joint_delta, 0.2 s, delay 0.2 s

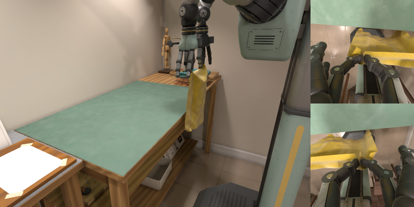R joints 125 23 -110 140 -61 20 -65, 310 -82 1039, -7 0 -100, 0 -100 0, 0, tips 0 -13 144, 23 78 145, 0 3 146, -23 78 145. L joints 124 27 -111 141 -62 19 -67, 312 98 1040, -7 0 -100, 0 -100 0, 0, tips 0 11 146, 23 -77 146, 0 -5 147, -23 -78 145. Torso joints 771. Base. Camera 42 884 1207, 46 -81 -36, -87 -49 -1

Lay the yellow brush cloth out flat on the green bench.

R451485462484504430479501t500529483i500500500m500461467r500500500 L454478454480512429479500t500482492i500500500m500523487r500500500 T501 B500500500
